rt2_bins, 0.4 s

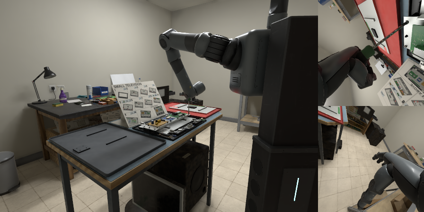R 469 -514 183, 0 0 -100, 98 21 0, 96, tips 17 -26 116, 31 121 114, 6 122 115, -20 122 111. L 588 308 174, 60 78 -17, -76 62 17, 0, tips 23 -35 94, 25 -43 67, 6 -39 65, -13 -36 59. Base. Camera -684 453 370, 98 2 -22, 1 -100 -1

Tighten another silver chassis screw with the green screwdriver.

0 128 128 128 128 128 128 0 128 128 128 128 128 128 128 128 128 128 128 128 136 120 128 128 128 86 255 128 128 128 128 128 128 128 128 128 128 128 128 128 128 128
